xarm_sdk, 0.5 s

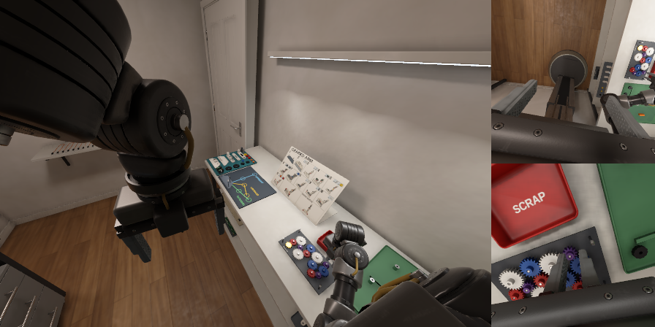R 302 -503 60, 0 0 -100, -100 2 0, 20. L 317 -1 537, 0 0 -100, 0 -100 0, 110. Base. Head -23 34. Camera 132 -34 799, 76 -32 -57, -39 -92 0
right.set_servo_cartesian([302.4, -503.0, 59.8, -179.9, -0.1, -91.1])
right.set_gripper_position(154)
left.set_servo_cartesian([316.7, -0.9, 536.6, 180.0, 0.1, 0.1])
left.set_gripper_position(850)
base.move(0.0, 0.0, 0.0)
head.move(-22.8, 34.4)

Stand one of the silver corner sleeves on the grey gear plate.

right.set_servo_cartesian([233.0, -577.3, 64.4, -179.8, 0.1, -108.6])
right.set_gripper_position(236)
left.set_servo_cartesian([316.4, -1.4, 536.6, 180.0, 0.0, 0.2])
base.move(-0.1, 0.0, 0.0)
